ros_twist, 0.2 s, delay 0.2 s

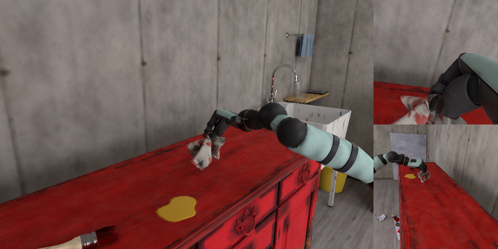R 639 231 1077, 60 20 -77, 78 -38 50, 0, tips 13 39 125, 21 51 126, 5 52 126, -10 43 119, -28 48 109. Base. Camera 85 899 1360, 67 -69 -27, -72 -69 -1

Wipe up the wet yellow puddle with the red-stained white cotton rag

twist: {linear: {x: -0.087, y: 0.215, z: 0.006}, angular: {x: 0.00, y: -0.01, z: 0.34}}
gripper: {position: 0.000}
thumb: {thumb_x: 0.000, thumb_y: 0.000, thumb_z: 0.000}
index: {index_x: 0.000, index_y: 0.000, index_z: 0.000}
middle: {middle_x: 0.000, middle_y: 0.000, middle_z: 0.000}
ring: {ring_x: 0.000, ring_y: 0.000, ring_z: 0.000}
little: {little_x: 0.000, little_y: 0.000, little_z: 0.000}
cmd_vel: {linear: {x: 0.000, y: 0.000}, angular: {z: 0.00}}
